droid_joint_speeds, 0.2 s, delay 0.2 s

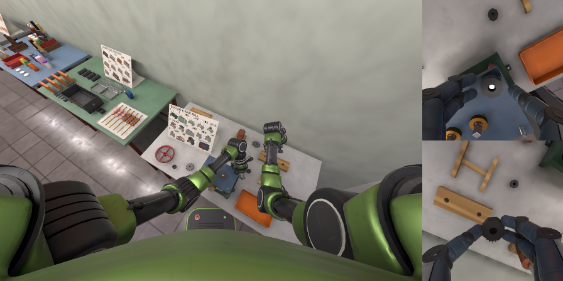R joints 12 9 89 -38 -88 -107, 510 -383 267, -3 2 -100, -4 100 2, 24, tips 0 -21 145, 12 20 146, -12 19 146. L joints -44 20 67 37 -101 71, 379 -162 227, 1 0 -100, -91 -41 0, 44, tips 0 31 145, 12 -31 147, -12 -29 146. Torso joints 845. Base. Head 0 60. Camera 101 -3 1094, 50 0 -87, 0 -100 0

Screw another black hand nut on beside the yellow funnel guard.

[-0.51, -0.17, 0.18, -0.01, -0.05, 0.03, 0.93, 0.000, 0.000, 0.000, 0.000, 0.000, 0.000, 0.000, 0.000, 0.000, 0.38, -0.37, 0.83, 0.12, -0.09, 0.62, 0.60, 0.000, 0.000, 0.000, 0.000, 0.000, 0.000, 0.000, 0.000, 0.000, 0.000, 0.000, 0.000, 0.00, 0.00, 0.00]
